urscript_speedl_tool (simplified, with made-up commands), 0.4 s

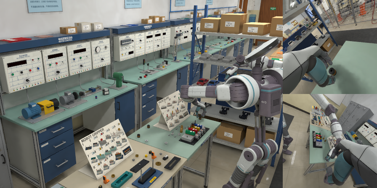R 881 785 2517, 0 100 0, -93 0 -36, 22, tips 24 29 133, 25 88 135, 9 54 92. L 603 1127 2489, -1 100 0, -91 -1 -42, 43, tips 21 -26 153, 33 -90 155, 9 -89 154. Base. Camera 1169, 0 34 94, 100 0 0

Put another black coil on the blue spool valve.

right: speedl(in_tool([0.000, 0.000, 0.000, 0.00, 0.00, 0.00]), a=5)
right: rq_move(208)
right: set_thumb([0.000, 0.000, 0.000])
right: set_index([0.000, 0.000, 0.000])
right: set_middle([0.000, 0.000, 0.000])
left: speedl(in_tool([0.002, -0.002, 0.035, 0.00, 0.00, 0.00]), a=5)
left: rq_move(163)
left: set_thumb([0.000, 0.000, 0.000])
left: set_index([0.000, 0.000, 0.000])
left: set_middle([0.000, 0.000, 0.000])
set_base([0.000, 0.000, 0.000])
